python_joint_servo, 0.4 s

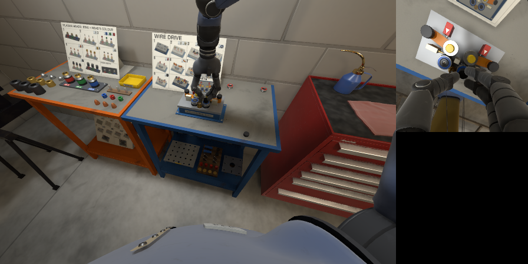R joints 138 18 -138 115 -45 29 -95, 688 -84 125, 0 0 -100, 8 -100 0, 9, tips 0 -17 176, 15 15 178, -15 15 178. Torso joints 605. Base. Camera 132 -10 536, 63 -4 -77, -7 -100 0
arm.servo_j([2.409, 0.309, -2.406, 2.010, -0.793, 0.513, -1.655])
arm.gripper.move(0.009)
arm.move_thumb(0.000, -0.017, 0.176)
arm.move_index(0.015, 0.015, 0.178)
arm.move_middle(-0.015, 0.015, 0.178)
torso.move(0.605)
base.move(0.000, 0.000, 0.000)

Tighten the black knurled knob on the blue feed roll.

arm.servo_j([2.461, 0.259, -2.491, 2.023, -0.681, 0.533, -2.429])
arm.gripper.move(0.010)
arm.move_thumb(0.000, -0.016, 0.176)
